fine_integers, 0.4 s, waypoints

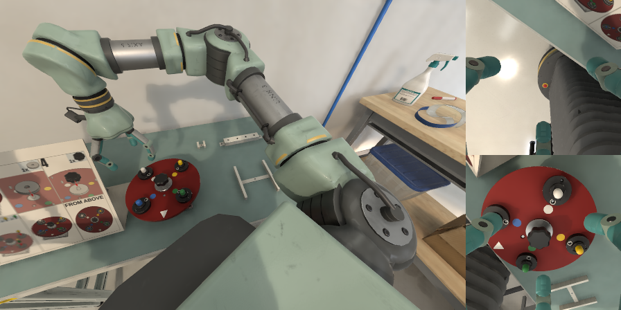R 496 -36 212, 0 0 -100, 19 -98 0, 90, tips 0 -53 147, 46 27 147, -45 26 147. L 426 301 240, 0 0 -100, 64 -77 0, 94, tips 0 55 147, 48 -27 147, -48 -27 146. Base. Camera 86 -52 531, 51 -45 -73, -66 -75 0
49560,-3604,21165,31268,3008,68,8959,0,-5315,14704,4566,2650,14671,-4539,2628,14652,42589,30072,24023,-29548,-10667,-6,9387,0,5507,14682,4767,-2710,14695,-4756,-2745,14634,0,0,0

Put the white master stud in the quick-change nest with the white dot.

46537,2004,25045,28449,13314,65,9025,0,-5344,14705,4514,2607,14664,-4487,2588,14641,42610,30173,23961,-29527,-10664,55,9424,0,5499,14685,4837,-2636,14687,-4826,-2713,14632,11,34,-4
